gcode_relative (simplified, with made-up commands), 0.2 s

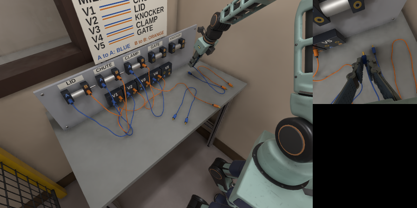R 543 -352 917, 41 -10 -91, -24 -97 0, 12. Camera 179 384 1420, 46 -51 -72, -77 -64 -4

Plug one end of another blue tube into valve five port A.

G91 G1 X-8.8 Y13.4 Z52.4 A0.4 B-0.1 C0.8 S0.2
